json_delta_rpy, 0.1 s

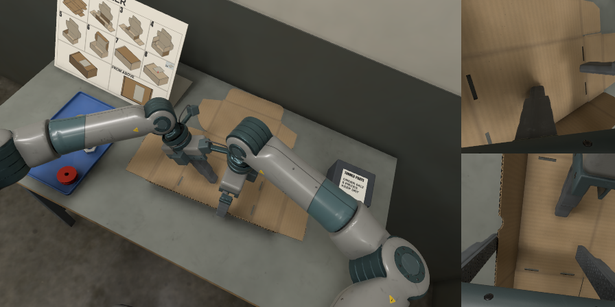R 590 -195 68, 1 0 -100, 99 -15 1, 128. L 637 -138 16, -9 -59 -81, -14 -79 59, 0. Camera 266 -156 806, 51 -2 -86, 20 -97 14

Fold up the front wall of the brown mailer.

{"right": {"position": {"x": 8.7, "y": -2.4, "z": 2.0}}}
